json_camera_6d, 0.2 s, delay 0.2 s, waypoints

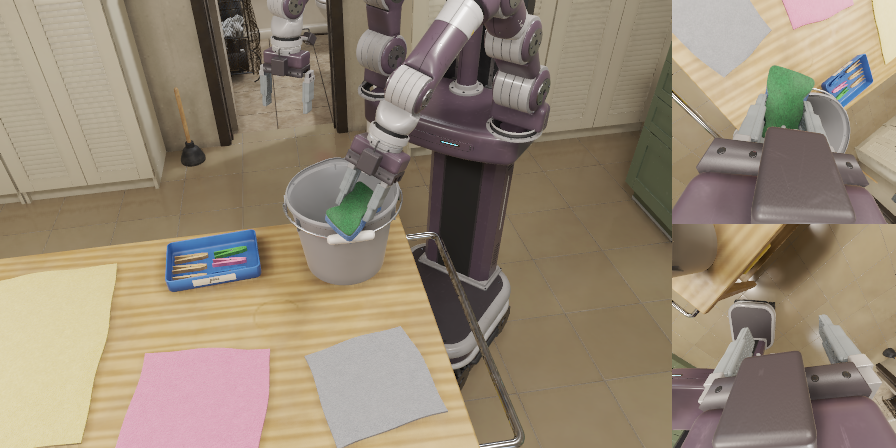R -114 -282 1322, -4 84 54, -92 -23 30, 94. L 37 -33 1015, -37 83 43, -81 -51 29, 48. Camera 1658, -5 -77 -63
{"right": {"position": [-0.114, -0.282, 1.322], "rotation": [-0.380, 0.485, -0.788, -0.924, -0.234, 0.301], "gripper": 0.094}, "left": {"position": [0.037, -0.033, 1.015], "rotation": [-0.456, 0.239, -0.857, -0.812, -0.507, 0.290], "gripper": 0.048}}

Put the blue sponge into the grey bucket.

{"right": {"position": [-0.113, -0.281, 1.322], "rotation": [-0.380, 0.484, -0.788, -0.924, -0.234, 0.301], "gripper": 0.094}, "left": {"position": [0.022, -0.090, 1.068], "rotation": [-0.294, 0.426, -0.856, -0.913, -0.391, 0.119], "gripper": 0.046}}
